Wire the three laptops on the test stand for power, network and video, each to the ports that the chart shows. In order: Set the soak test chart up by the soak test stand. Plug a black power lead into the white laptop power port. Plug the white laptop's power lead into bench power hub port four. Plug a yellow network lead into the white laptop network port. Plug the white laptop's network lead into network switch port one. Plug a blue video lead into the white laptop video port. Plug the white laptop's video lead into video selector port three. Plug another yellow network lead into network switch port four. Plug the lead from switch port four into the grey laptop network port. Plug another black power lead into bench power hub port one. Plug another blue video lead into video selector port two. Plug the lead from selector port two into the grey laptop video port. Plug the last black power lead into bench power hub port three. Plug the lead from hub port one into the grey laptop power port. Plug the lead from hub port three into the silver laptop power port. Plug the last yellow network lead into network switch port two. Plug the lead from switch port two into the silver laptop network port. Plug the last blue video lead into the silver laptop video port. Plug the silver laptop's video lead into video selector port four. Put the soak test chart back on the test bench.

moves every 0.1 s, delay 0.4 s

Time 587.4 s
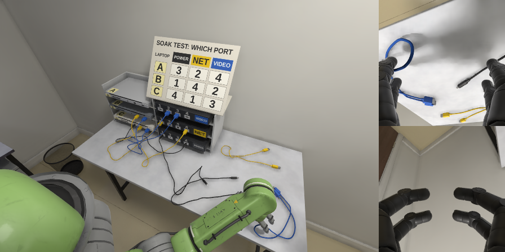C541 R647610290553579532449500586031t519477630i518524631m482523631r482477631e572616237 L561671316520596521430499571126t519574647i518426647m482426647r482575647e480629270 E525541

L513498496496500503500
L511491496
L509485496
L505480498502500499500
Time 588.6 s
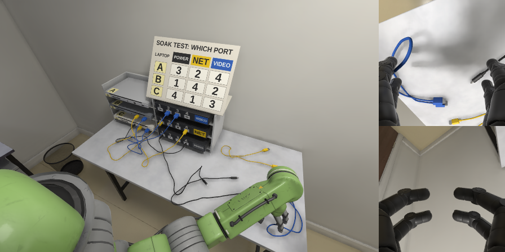C541 R647610290553579532449500586031t519477630i518524631m482523631r482477631e572616237 L572667316511599511430500571126t519574647i518426647m482426647r482574647e495620276 E525541

L499495500
L499490500
L499482501
L499476503501500499500
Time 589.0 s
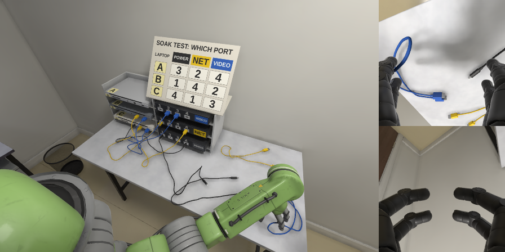C541 R647610290553579532449500586031t519477630i518524631m482523631r482477631e572616237 L572664316512598513430500571126t519574647i518426647m482426647r482574647e495620276 E525541

L497471507503501497500
L495469509504503496500
L492471511506505494500
L491475512507505493500
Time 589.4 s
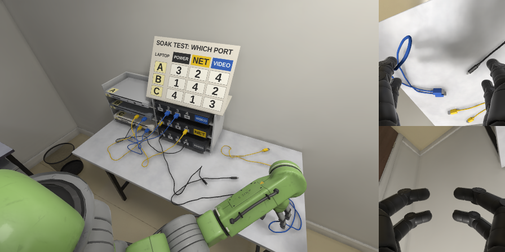C541 R647610290553579532449500586031t519477630i518524631m482523631r482477631e572616237 L572658317513598513430500571126t519574647i518426647m482426647r482574647e495618276 E525541

L492482509505504494500
L494488506503502496500
L497494503502501498500
hold
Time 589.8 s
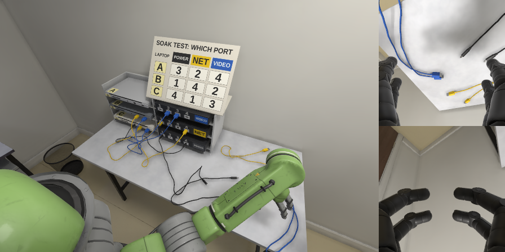C541 R647610290553579532449500586031t519477630i518524631m482523631r482477631e572616237 L571647321519596518433499574126t519574647i518426647m482426647r482574647e493616276 E525541

hold
hold
B501501501
B503508508
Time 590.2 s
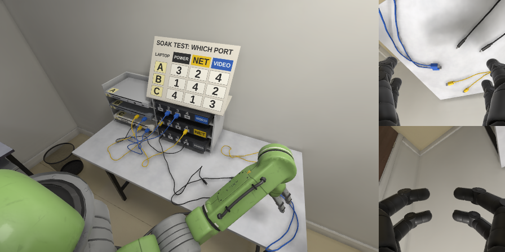C541 R647610290553579532449500586031t519477630i518524631m482523631r482477631e572616237 L569642324526594523436499577126t519574647i518426647m482426647r482574647e490617276 E525541

B507521520
B512535534
B515546545
B517554552
